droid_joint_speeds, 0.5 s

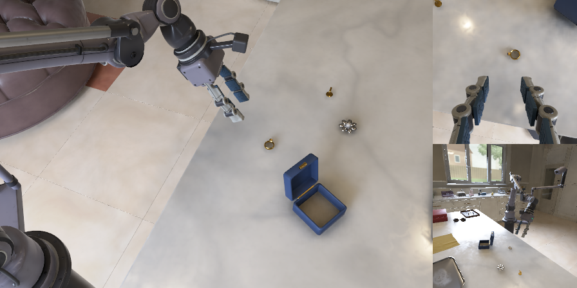R joints -27 16 118 -27 77 -115, 486 130 998, 40 -29 -87, -58 -82 0, 43. Camera 309 -343 1567, 15 57 -81, 93 -36 -8

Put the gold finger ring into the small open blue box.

[0.27, 0.31, 0.36, 0.06, -0.10, -0.22, 0.60]
